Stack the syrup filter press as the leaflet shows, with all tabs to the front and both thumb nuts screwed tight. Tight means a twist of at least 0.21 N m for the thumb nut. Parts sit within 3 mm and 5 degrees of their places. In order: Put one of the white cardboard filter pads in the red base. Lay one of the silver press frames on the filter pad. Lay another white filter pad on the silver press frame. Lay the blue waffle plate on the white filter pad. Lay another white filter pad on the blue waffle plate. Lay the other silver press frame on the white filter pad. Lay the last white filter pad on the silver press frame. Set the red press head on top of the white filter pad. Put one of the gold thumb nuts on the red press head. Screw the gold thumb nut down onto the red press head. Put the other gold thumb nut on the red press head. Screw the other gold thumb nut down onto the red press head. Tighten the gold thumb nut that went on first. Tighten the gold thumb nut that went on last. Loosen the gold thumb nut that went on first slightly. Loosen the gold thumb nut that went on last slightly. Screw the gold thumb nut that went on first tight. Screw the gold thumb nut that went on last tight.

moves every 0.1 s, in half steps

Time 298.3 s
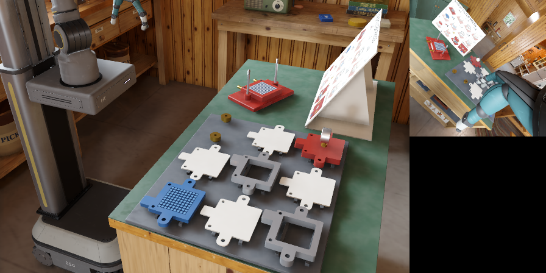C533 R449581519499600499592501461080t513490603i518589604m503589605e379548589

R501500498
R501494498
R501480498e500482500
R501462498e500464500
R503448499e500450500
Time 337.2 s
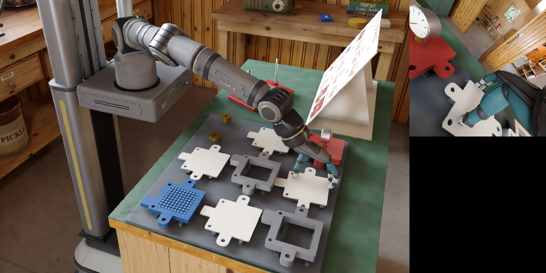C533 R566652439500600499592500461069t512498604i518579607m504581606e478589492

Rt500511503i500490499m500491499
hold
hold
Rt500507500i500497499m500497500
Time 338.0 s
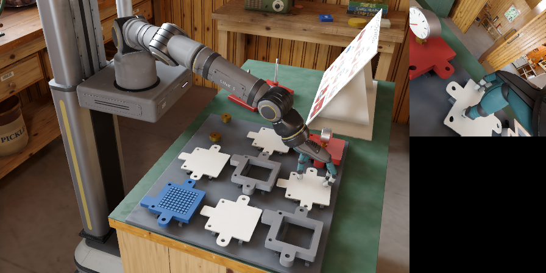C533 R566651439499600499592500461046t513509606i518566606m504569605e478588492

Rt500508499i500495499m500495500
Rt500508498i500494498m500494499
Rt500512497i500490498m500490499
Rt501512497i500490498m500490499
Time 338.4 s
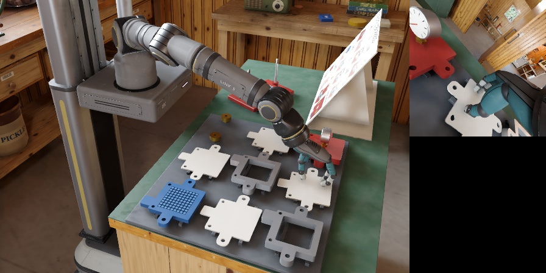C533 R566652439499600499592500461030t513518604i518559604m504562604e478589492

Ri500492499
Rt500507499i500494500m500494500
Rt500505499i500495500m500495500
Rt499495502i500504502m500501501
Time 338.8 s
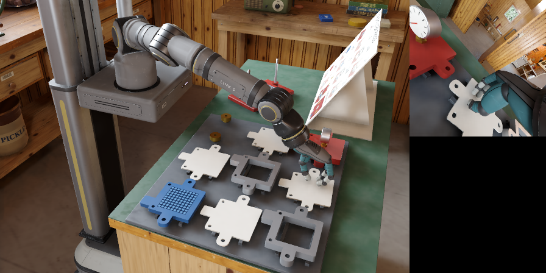C533 R566652439500600499592500461011t514528602i518550603m504553604e478589492

Rt499498502i500501502m500498501
Ri500500501m500497501
Rt500502501i500497501m500496501
Rt500503500i500495500m500496500
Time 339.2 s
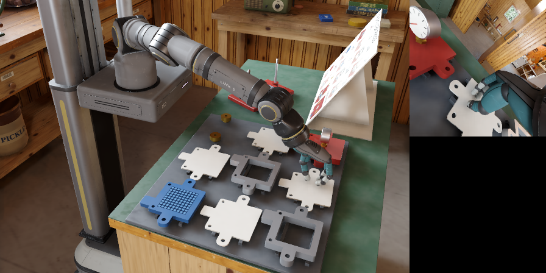C533 R566652439500600499592500461012t513526604i518551605m504551605e478589492

R500496500t500504500i500495500m500495500
R500494500t500505500i500494500m500495500
R500490500i500494500m500495500
R500488500t500504500i500495500m500495500
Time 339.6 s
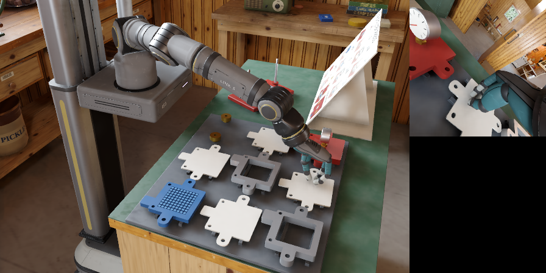C533 R566651439500600499592500461002t513530604i518545606m504545605e478588492

R500490500t500504500
Rt500504500
Rt500504500
Rt500502499i500497499m500499499
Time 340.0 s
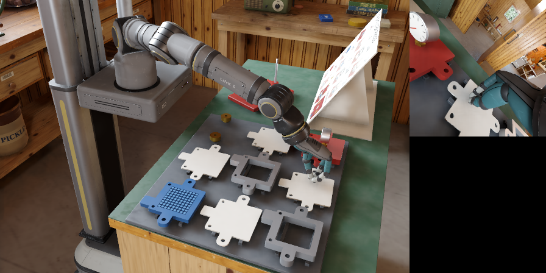C533 R566650439500600499592500461000t513534605i518543606m504542605e478587492

Rt500507498i499494498m500497499
Rt501509497i499493498
Rt500493502i500510502m499513503
Rt499466501i502537501m499542501
Rt500447494i500557492m500555495
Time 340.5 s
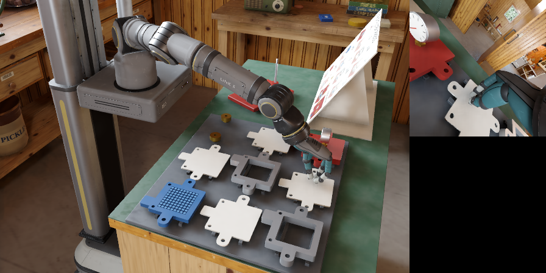C533 R566650439500600499592500461013t513527606i518552607m503554608e478587492

Rt498452491i499547491m500548490
Rt498468490
Rt498485493i499512494m500512494
Rt502493496
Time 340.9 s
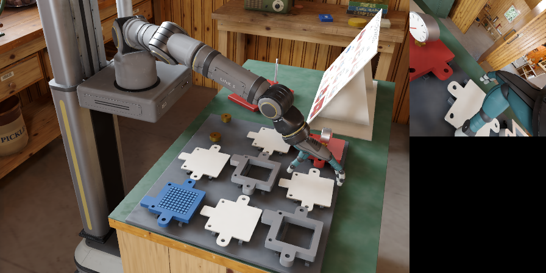C533 R566650439500600499592500461080t510479598i517598599m503601598e478587492

hold
hold
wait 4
R498502499500498500500
R498506499501496498500
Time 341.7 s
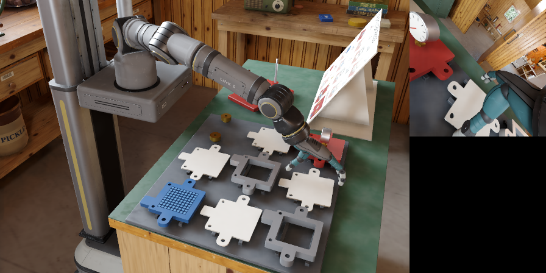C533 R566650439500600499592500461080t513476596i517602597m503602597e478588492

R498512499499494497500
R498516499499494497500
R498520499
R498520499
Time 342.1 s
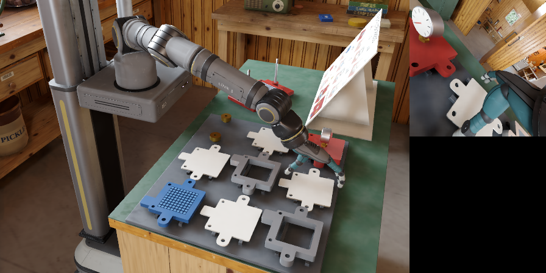C533 R566653439501600498593499464080t513476596i517602597m503602597e477589492

R500516500500498500500
R500512500
hold
Re493506497
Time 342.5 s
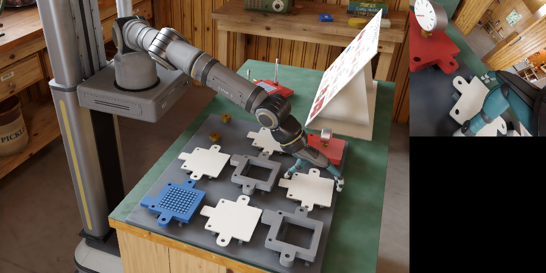C533 R565655439501600498594499465080t513476596i517602597m503602597e478591491

hold
hold
hold
hold
R501500503t499502502i500496503m500497502
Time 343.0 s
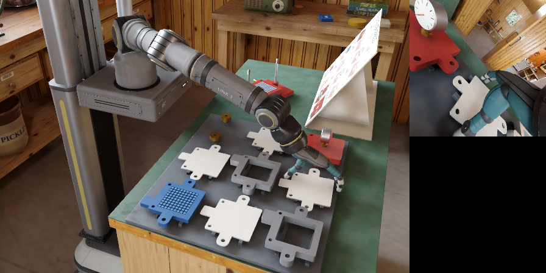C533 R565655439501600498594498465080t513476596i517602597m503602597e477592491

R503500503t500508505i500490506m500492506
Rt500512507i500486508m500488508
Ri500492505m500488506
Rt500504502i500497501m500493503
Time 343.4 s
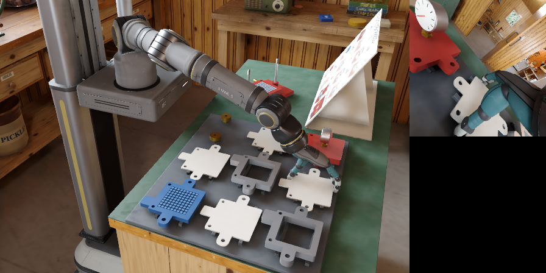C533 R566655439501600498594498465080t513482600i517594602m503594604e477592491

Rt500505502i500495502m500499500
Rt500512504i500493502m500499499
hold
Rm500498500
R500502500500500500500
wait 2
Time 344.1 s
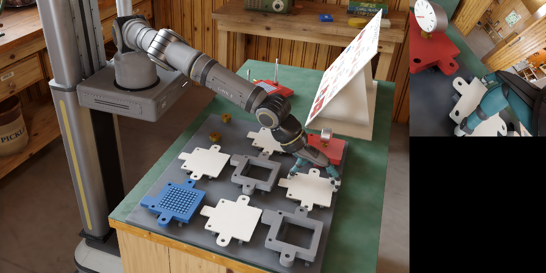C533 R566655439502600498594498465080t513483600i517592603m503592604e477591491

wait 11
R500500500
R500498500
R500494500
R500492500
R499490502
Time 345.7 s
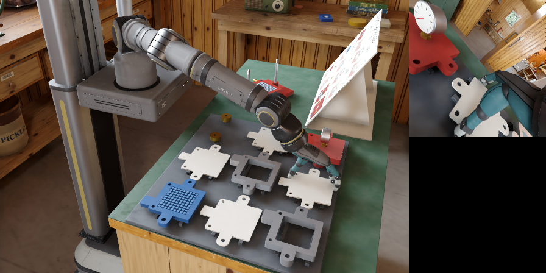C533 R566654439501600498594498465080t513483600i518592603m503592604e477591491

R499492502
R499494502i500496501
hold
hold
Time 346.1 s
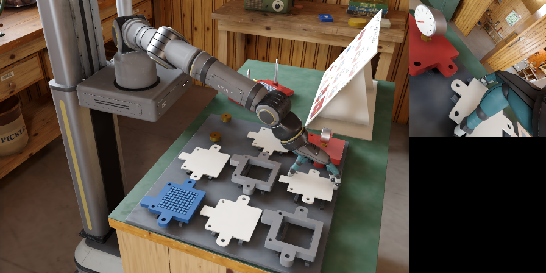C533 R566653440501600498594498465080t513483601i518592603m503593604e477590491

hold
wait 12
Rm501496501
hold
hold
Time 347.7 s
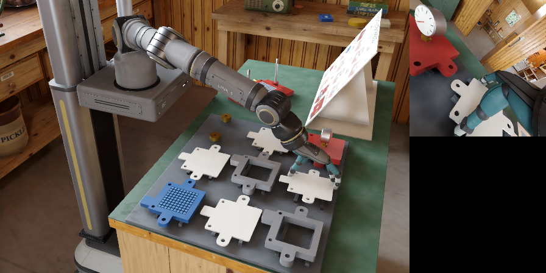C533 R566653440501600498594498465080t513483601i518592603m504593604e477590491

hold
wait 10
Rt501511504i499497501m499497501
hold
hold
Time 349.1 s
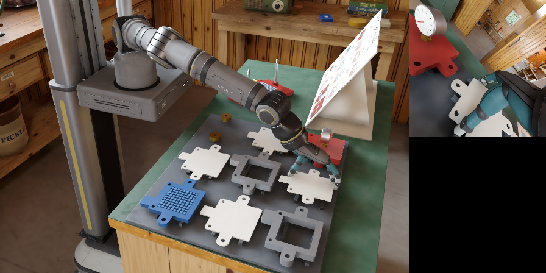C533 R566653440501600498594498465080t513483601i517592603m503593604e477590491

hold
R500500500503500499500
R501500498505500498500
R499500497509500495500
